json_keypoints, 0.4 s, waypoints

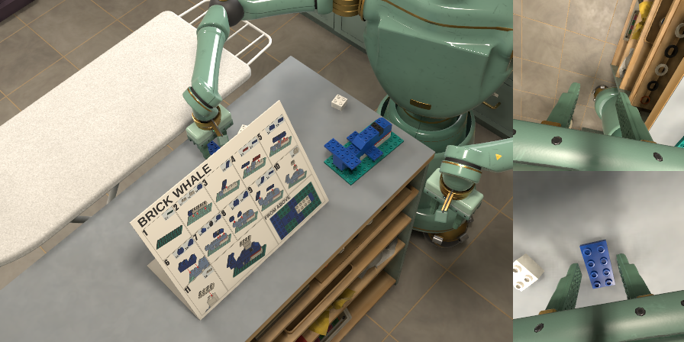R 555 -430 854, 0 1 -100, 93 -38 0, 48. L 553 165 915, -1 1 -100, -29 -96 0, 48. Base. Camera 1314 177 2179, -46 -30 -83, -43 90 -8
{"right": {"points": [554.7, -430.3, 974.4, 523.7, -416.9, 854.4, 586.4, -442.3, 854.4]}, "left": {"points": [554.2, 164.6, 1034.9, 543.4, 132.6, 914.8, 563.3, 198.1, 915.0]}, "base": [0.0, 0.0, 0.000]}

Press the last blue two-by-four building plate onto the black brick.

{"right": {"points": [555.2, -430.4, 974.3, 546.2, -426.0, 854.3, 564.8, -433.5, 854.3]}, "left": {"points": [554.3, 164.7, 1034.8, 543.5, 132.7, 914.7, 563.3, 198.2, 914.9]}}
